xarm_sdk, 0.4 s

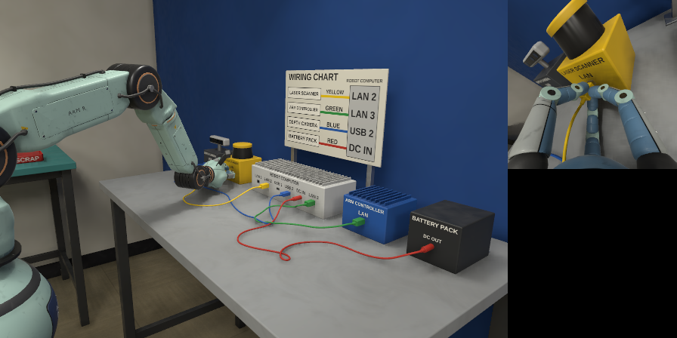R 701 400 42, 83 52 -18, 7 -43 -90, 4, tips 0 -14 145, 2 1 142, -12 7 145. Base. Camera 18 -729 381, 56 79 -24, 82 -58 0
arm.set_servo_cartesian([701.5, 400.1, 42.1, -101.5, -23.4, -53.4])
arm.set_gripper_position(25)
arm.move_thumb(0.0, -14.2, 145.4)
arm.move_index(1.8, 0.6, 142.3)
arm.move_middle(-12.2, 7.4, 145.1)
base.move(0.0, 0.0, 0.0)

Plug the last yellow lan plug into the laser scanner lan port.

arm.set_servo_cartesian([704.9, 401.4, 41.1, -101.6, -23.4, -53.4])
arm.set_gripper_position(0)
arm.move_thumb(-1.0, -2.2, 139.4)
arm.move_index(-6.6, -4.1, 136.7)
arm.move_middle(-0.2, -4.6, 137.1)
